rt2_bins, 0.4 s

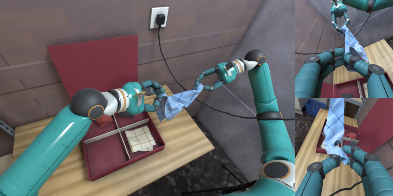R 496 -250 1043, 25 84 -48, 93 -8 35, 0, tips 0 -5 146, 12 5 148, -12 2 147. L 489 -32 1101, 9 -91 -40, -80 17 -58, 0, tips 0 6 143, 12 -6 145, -12 -5 145. Base. Camera 252 191 1447, 53 -39 -75, -51 -85 8

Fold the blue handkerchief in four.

0 124 131 141 81 115 103 255 128 128 128 128 128 128 128 128 128 130 132 89 120 162 134 254 128 128 128 128 128 128 128 128 128 128 128 128
